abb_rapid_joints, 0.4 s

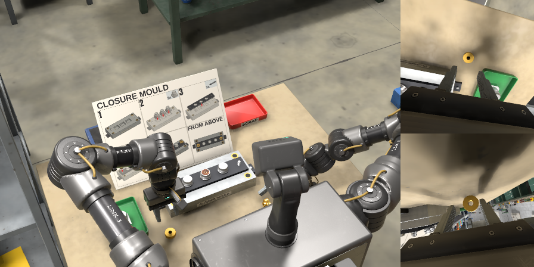R joints 88 66 -124 125 -14 15 -126, 385 -194 886, 3 84 -53, -100 3 0, 55. L joints 113 18 -111 121 -67 12 10, 433 125 956, -1 0 -100, 3 100 0, 46. Torso joints 704. Base. Camera -491 430 2299, 63 -29 -72, -44 -90 -3
T_ROB_R: MoveAbsJ [88.4,65.6,-123.8,124.6,-13.5,15.4,-126.2], vmax, fine, tool0;
T_ROB_R: g_MoveTo 54.9;
T_ROB_L: MoveAbsJ [112.7,17.7,-110.8,121.2,-67.3,11.9,9.9], vmax, fine, tool0;
T_ROB_L: g_MoveTo 46.2;
Set_torso [704.0];
Set_base [0.0,0.0,0.0];

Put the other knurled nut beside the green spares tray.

T_ROB_R: MoveAbsJ [87.3,65.8,-124.1,124.7,-12.9,15.1,-127.2], vmax, fine, tool0;
T_ROB_R: g_MoveTo 43.7;
